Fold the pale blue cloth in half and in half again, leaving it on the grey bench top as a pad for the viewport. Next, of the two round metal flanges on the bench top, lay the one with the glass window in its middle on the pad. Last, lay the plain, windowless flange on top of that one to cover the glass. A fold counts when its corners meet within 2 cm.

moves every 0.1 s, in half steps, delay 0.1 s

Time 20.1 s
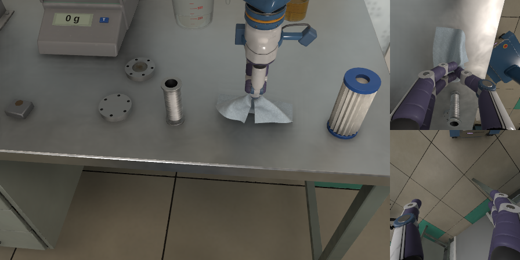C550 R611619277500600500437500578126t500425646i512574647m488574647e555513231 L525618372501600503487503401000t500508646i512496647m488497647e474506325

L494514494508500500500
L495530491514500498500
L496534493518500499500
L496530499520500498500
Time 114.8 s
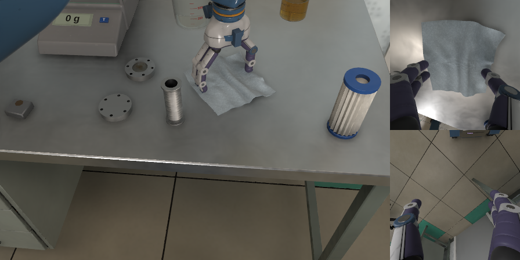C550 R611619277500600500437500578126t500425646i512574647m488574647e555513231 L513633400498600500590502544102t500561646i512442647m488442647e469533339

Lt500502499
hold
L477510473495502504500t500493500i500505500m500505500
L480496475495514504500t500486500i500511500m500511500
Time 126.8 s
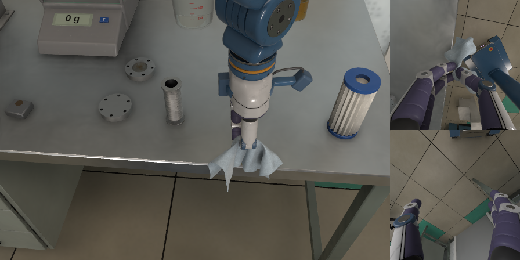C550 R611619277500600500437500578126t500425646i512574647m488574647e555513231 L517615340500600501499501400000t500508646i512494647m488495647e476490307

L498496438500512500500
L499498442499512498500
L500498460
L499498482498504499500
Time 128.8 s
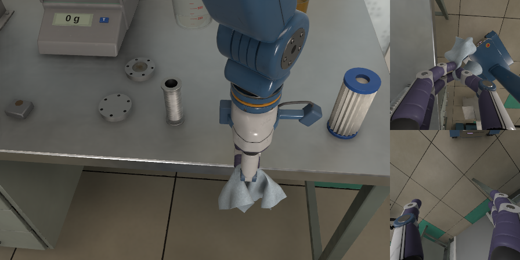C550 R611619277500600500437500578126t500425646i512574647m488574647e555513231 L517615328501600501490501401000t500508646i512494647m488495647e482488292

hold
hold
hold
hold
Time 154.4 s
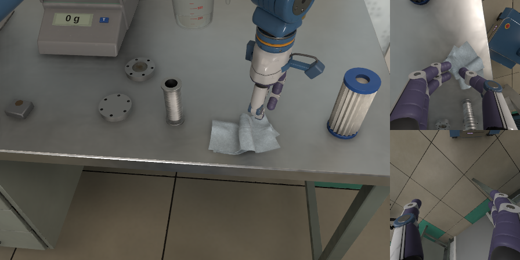C550 R611619277500600500437500578126t500425646i512574647m488574647e555513231 L529626367499600501455500411013t500516645i512485646m488485647e480512323

L506498498502462499500
L505498496502462499500
L505498496502462499500
L503500497501464498500
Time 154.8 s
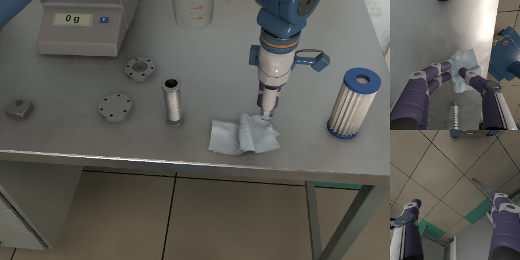C550 R611619277500600500437500578126t500425646i512574647m488574647e555513231 L531626367499600502482501402013t500516645i512485646m488485647e481513323

L503500497501464498500
L505498496502462499500
L505498496502464499500
L501498498502478499500
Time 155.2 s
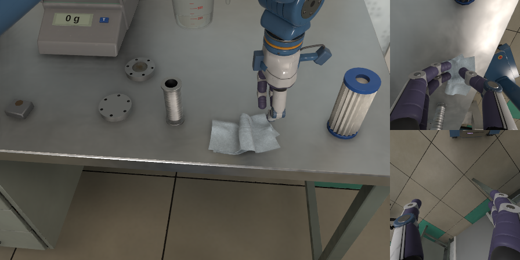C550 R611619277500600500437500578126t500425646i512574647m488574647e555513231 L532626367499600502509502400013t500516645i512485646m488485647e482514322

hold
hold
L499512496502486501500
L505526496505470503500
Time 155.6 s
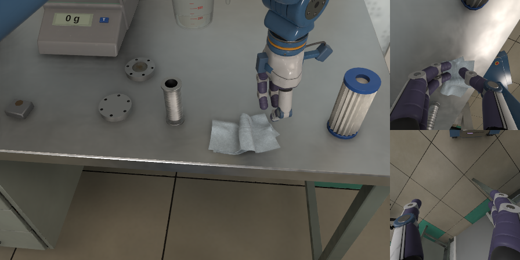C550 R611619277500600500437500578126t500425646i512574647m488574647e555513231 L533626367499600503519503402013t500516645i512485646m488485647e482514322

L507534496507464502500
L507532496509468501500
L503526497506480500500
L497520497
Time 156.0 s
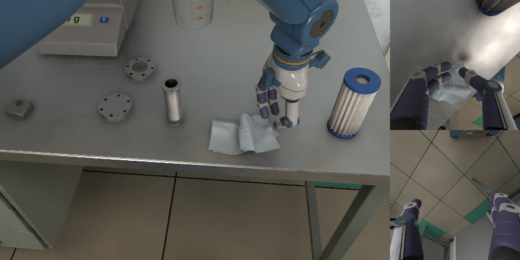C550 R611619277500600500437500578126t500425646i512574647m488574647e555513231 L535633367497600507540507409013t500516645i512485646m488485647e486520321

L495516497
L494516495
L496510495
hold
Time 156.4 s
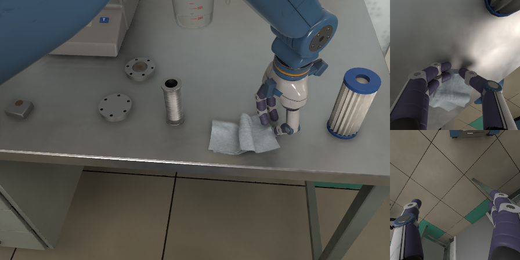C550 R611619277500600500437500578126t500425646i512574647m488574647e555513231 L536637367496600507543508410013t500515645i512485646m488485647e487524321

L495502497
Lt500503501
hold
L493504498495498497500
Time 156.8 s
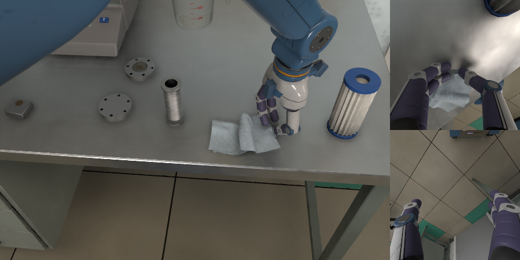C550 R611619277500600500437500578126t500425646i512574647m488574647e555513231 L536637367497600507543508410012t500515645i512485646m488485647e487524321

L493504498491500497500t500503501
L493504498493500496500
hold
L494504495498500501500t500503502
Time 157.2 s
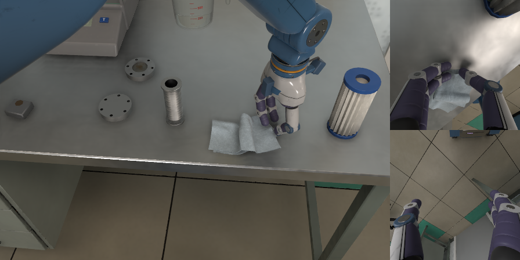C550 R611619277500600500437500578126t500425646i512574647m488574647e555513231 L536637367499600503544503410013t500516645i512485646m488486646e486525323

hold
Lm500499501
Lt500509501i500494500m500492501
L491504497500502500500t500524500i500482500m500478500
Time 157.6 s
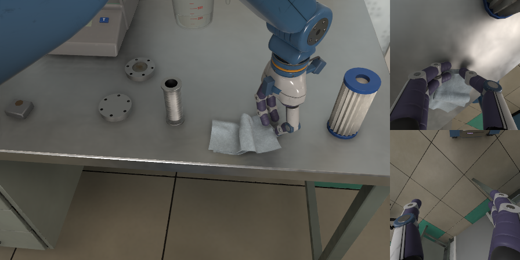C550 R611619276500600500437500578126t500425646i512574647m488574647e555513231 L536637367499600503544503410014t500516646i512485646m488485646e486525323

L491504499502504501500t500527499i500482500m500474499
L490504501501506502500t500525498m500475498
L490506501498506501500t500517498m500483498
L490504501498506501500t500506500i500501500m500498500
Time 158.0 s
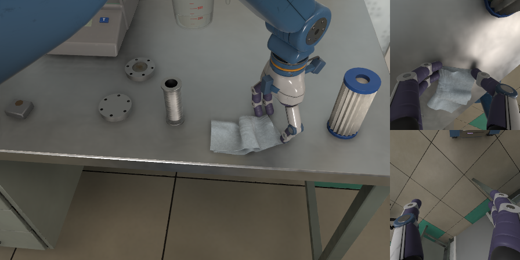C550 R611619277500600500437500578126t500425646i512574647m488574647e555513231 L535638368499600503541503409061t500542644i512467646m488460645e485525323

L490502501500506500500t500488500i500508499m500512501
L490502501500506500500t500473497i500516497m500522499
L490502501501506502500t500463492i500522494m500527496
L490504501501506502500t500472492i500519494m500522495
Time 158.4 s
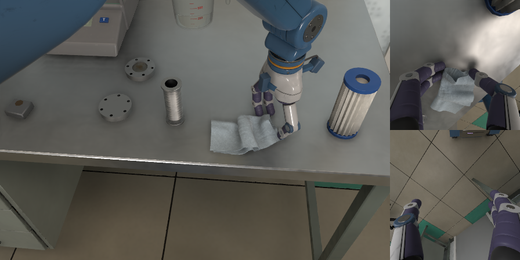C550 R611619276500600500437500578126t500425646i512574647m488574647e555513231 L535638370499600502538502407037t500528643i512477645m488471645e485526324

L490498501t500486497i500512498m500514498
L489486499500502500500t500499503i500504502m500504501
L489470499t500505505i500500503m500499502
L491452499t500506505i500499503m500498503
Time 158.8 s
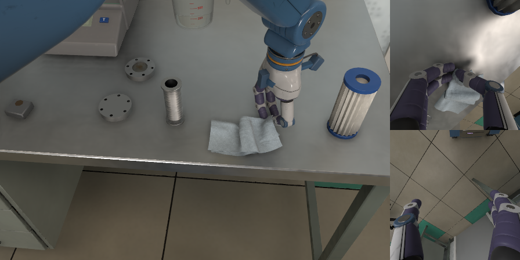C550 R611619277500600500437500578126t500425646i512574647m488574647e555513231 L535636371499600502535502406004t500510640i512491643m488487643e484526325

L493444496i500499502m500498502
L492462494t500518504i500480503m500484503
Lt500521502i500476502m500481501
Lm500483501
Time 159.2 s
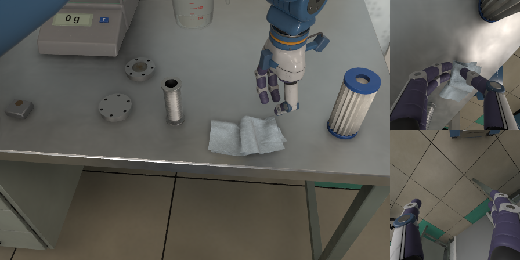C550 R611619277500600500437500578126t500425646i512574647m488574647e555513231 L535627372499600502535503406025t500522645i512482646m488479646e482519324

L493500496
hold
L493500492t500490500i500511500m500511500
L497504484t500488500
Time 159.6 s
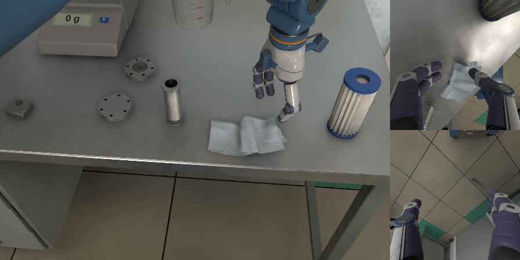C550 R611619277500600500437500578126t500425646i512574647m488574647e555513231 L535628372499600502535502406051t500535645i512467647m488467647e482519324

L502508479502500499500t500488500i500512500m500512500
L504512478t500488500i500511500m500511500
L504510478t500495499i500505499m500505499
L504510478t500498500i500503500m500503500
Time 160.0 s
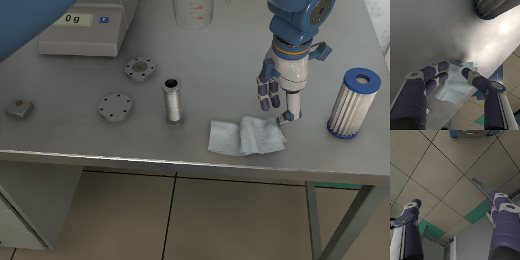C550 R611619277500600500437500578126t500425646i512574647m488574647e555513231 L536630368499600503535503406021t500520645i512482647m488481647e484519323

L504510478502498501500t500494498i500505498m500505498
L503510476t500484494i500513496m500512496
L502508479t500499500i500501500m500501500
Lt500495499i500505499m500505499
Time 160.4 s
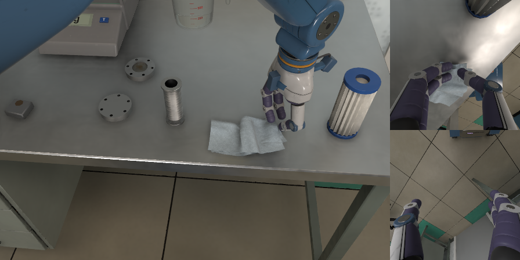C550 R611619277500600500437500578126t500425646i512574647m488574647e555513231 L537633364498600504536504407003t500510642i512490644m488489644e486520320

L496500495t500507503i500495502m500495502
hold
Lm500496502
Lt500502501
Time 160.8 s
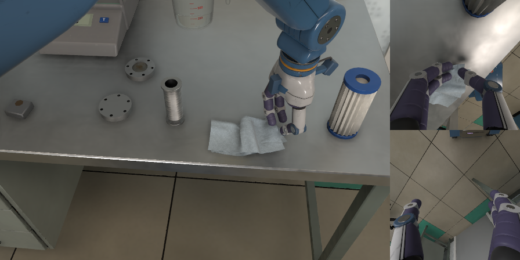C550 R611619277500600500437500578126t500425646i512574647m488574647e555513231 L538633363498600504536504407011t500515644i512487646m488486646e487520320

Lt500501501
L497496497
hold
L497498497
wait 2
L497504497
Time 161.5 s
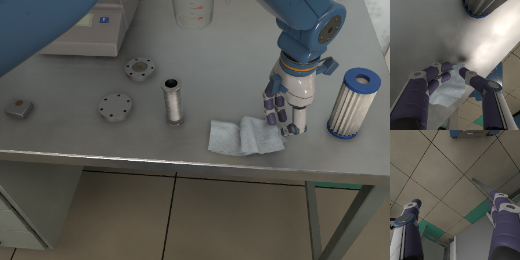C550 R611619277500600500437500578126t500425646i512574647m488574647e555513231 L538633364498600504536504407014t500516646i512486646m488485647e487520320

L497510497
L497512497
L497512497
L497514497
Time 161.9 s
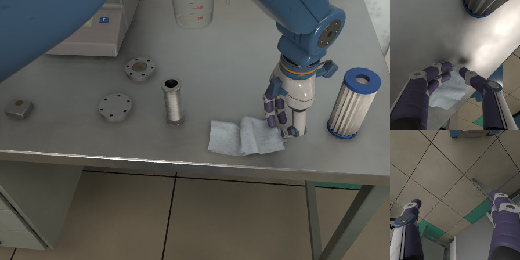C550 R611619277500600500437500578126t500425646i512574647m488574647e555513231 L538635364498600504536504407014t500516646i512486646m488485647e487522320

L497514497
hold
hold
hold
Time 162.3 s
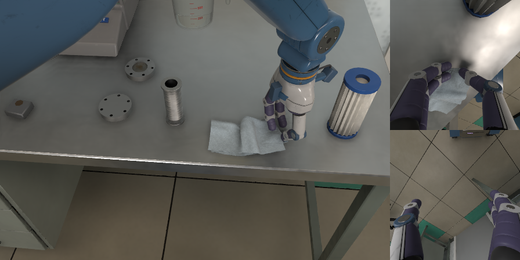C550 R611619276500600500437500578126t500425646i512574647m488574647e555513231 L539637364498600504536504407013t500516645i512486646m488485647e488524320

hold
L492504502499502498500t500514501i500487501m500487500
L490504507498504499500t500525499i500480500m500476499
L488504508496506499500t500527499m500474499
L489504503498506501500t500522499i500490500m500479499
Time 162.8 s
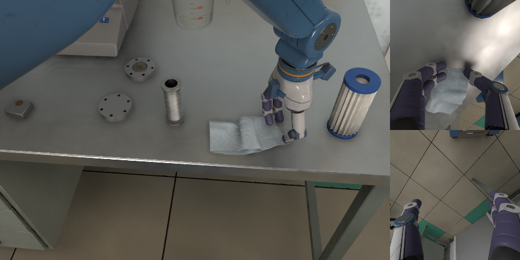C550 R611619276500600500437500578126t500425646i512574647m488574647e555513231 L538637365499600503534503406040t500529645i512473647m488471646e487525321

L490504501500506500500t500514499i500496500m500486499
L491504499500506500500t500506500i500501500m500494500
L492502500498506501500t500488500i500508499m500511500
L492500500498506501500t500473497i500516497m500523499
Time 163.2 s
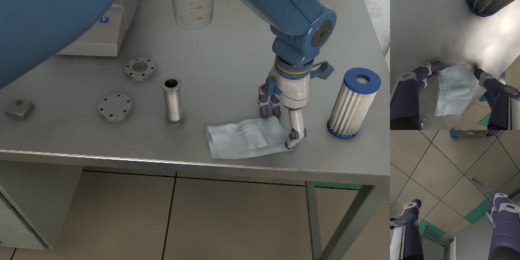C550 R611619276500600500437500578126t500425646i512574647m488574647e555513231 L538638367500600502530502405066t500545644i512468646m488456645e486526322

L490486501t500464491i500523493m500529495
L490466501t500473492i500519494m500523495
L493444498t500487498i500511498m500513498
L492438494t500501503i500503502m500503501
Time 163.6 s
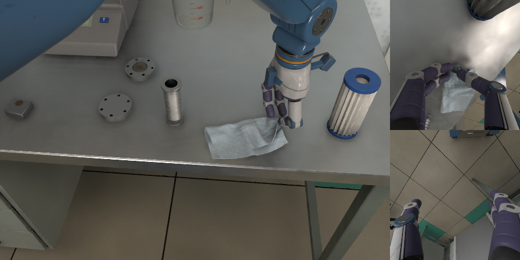C550 R611619277500600500437500578126t500425646i512574647m488574647e555513231 L538633369500600502528501404005t500509637i512490641m488485642e485524323

L491458492501500502500t500527508i500475506m500479505
hold
L492500494
hold
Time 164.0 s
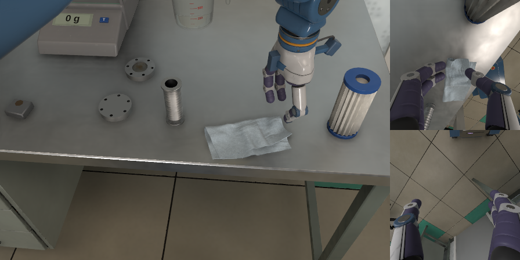C550 R611619277500600500437500578126t500425646i512574647m488574647e555513231 L538626368500600502528502404043t500531645i512471646m488470646e484518322

hold
L487506500500506500500t500490500i500510500m500510500
L483512505498510501500t500488500i500512500m500512500
L481516508498512501500t500488500i500512500m500512500
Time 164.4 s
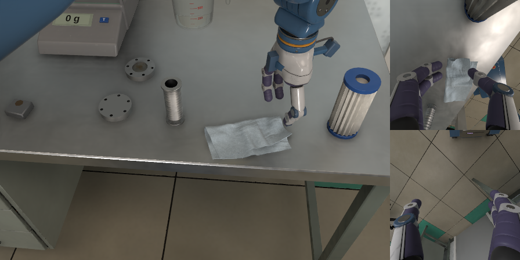C550 R611619277500600500437500578126t500425646i512574647m488574647e555513231 L537627369500600502525502403042t500530645i512471647m488471647e484518322

L480516508498512501500t500495500i500504500m500504500
L480518508498514501500t500493498i500506498m500506498
L481514508500512500500t500496500i500504500m500504500
L486508502500508500500i500504500
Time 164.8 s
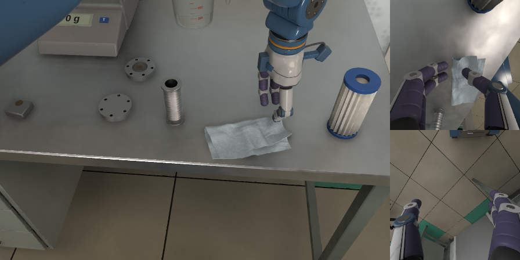C550 R611619277500600500437500578126t500425646i512574647m488574647e555513231 L535631372500600500516500401023t500520644i512480646m488480646e483522325

Lt500498501m500503501
Lt500491497i500506498m500507498
Lt500500501i500500501m500501500
L489502491498498501500t500493497i500506498m500506498
